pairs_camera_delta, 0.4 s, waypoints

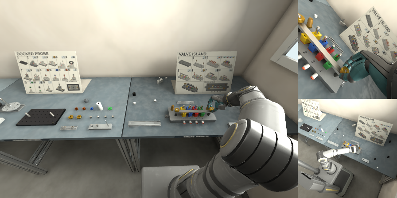R 354 54 614, 0 72 69, -13 -68 72, 18, tips 12 22 105, 18 52 105, 4 53 105. Base. Camera 551, 0 -72 -69

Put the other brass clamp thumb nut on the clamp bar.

position x=+1 y=+0 z=+0 rotation rx=+0.2 ry=+35.1 rz=+33.2 grip=-15 thumb thumb_x=+4 thumb_y=+13 thumb_z=-3 index index_x=-1 index_y=-7 index_z=-2 middle middle_x=+0 middle_y=-3 middle_z=+0 | base forward=+0 left=+0 turn_left=+0.0
